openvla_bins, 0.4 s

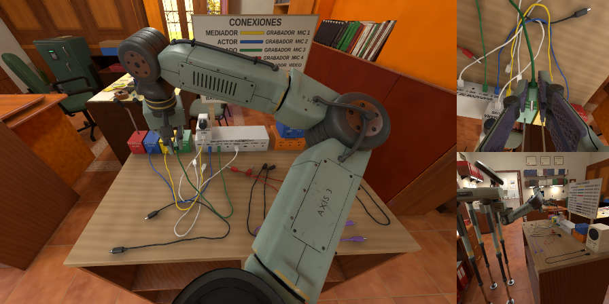R -156 -21 483, -6 60 80, -95 20 -23, 14. Base. Head 0 41. Camera 504, 0 -75 -66

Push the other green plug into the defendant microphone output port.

106 131 168 126 143 142 20 128 128 128 128 128
